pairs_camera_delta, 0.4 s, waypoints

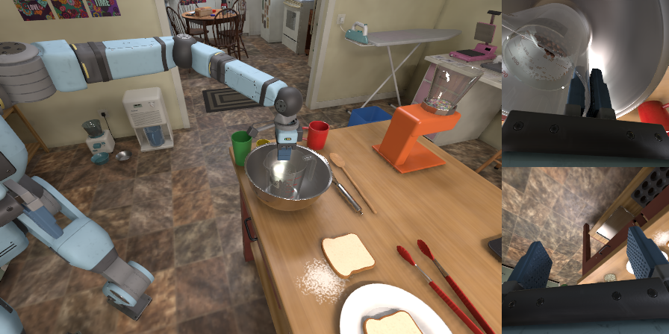R -269 99 246, 1 75 66, 49 -58 65, 94. L 102 -37 735, 1 79 61, 0 -61 79, 7. Camera 592, -1 -75 -66

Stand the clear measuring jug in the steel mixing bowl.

R: position x=-1 y=+0 z=+0 | L: position x=-2 y=+2 z=-1 rotation rx=-0.2 ry=-0.1 rz=+0.0 grip=-7
